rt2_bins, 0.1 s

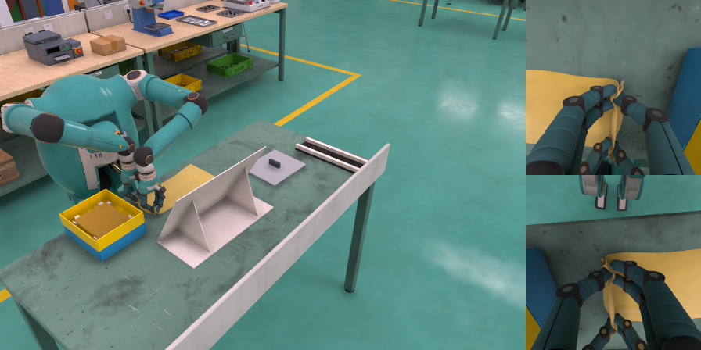R 298 22 24, 1 2 -100, -14 99 2, 0, tips 0 -10 145, 12 4 146, -12 3 147. L 407 36 26, 0 1 -100, 14 -99 -1, 0, tips 0 8 146, 12 -4 147, -12 -4 148. Base. Camera 1618 -497 1052, -61 55 -57, 67 74 0

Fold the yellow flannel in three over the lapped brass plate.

0 128 128 132 128 128 128 255 128 128 128 128 128 128 128 128 128 128 129 132 128 128 128 255 128 128 128 128 128 128 128 128 128 128 128 128
